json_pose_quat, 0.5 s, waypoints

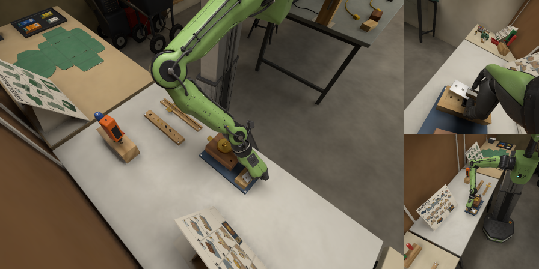R 279 -417 58, 6 11 -99, 95 -32 2, 16, tips 17 25 107, 17 67 108, 6 45 64, -10 42 57. Base. Camera 263 -790 806, -28 47 -84, 85 52 1
{"arm": {"position": [0.279, -0.417, 0.058], "rotation": [0.030, -0.811, -0.582, -0.057], "gripper": 0.016, "thumb": [0.017, 0.025, 0.107], "index": [0.017, 0.067, 0.108], "middle": [0.006, 0.045, 0.064], "ring": [-0.010, 0.042, 0.057]}, "base": [0.000, 0.000, 0.000]}

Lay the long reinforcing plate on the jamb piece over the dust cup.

{"arm": {"position": [0.267, -0.416, 0.057], "rotation": [0.036, -0.765, -0.641, -0.058], "gripper": 0.001, "thumb": [0.017, 0.027, 0.105], "index": [0.018, 0.063, 0.106], "ring": [-0.010, 0.041, 0.058]}}
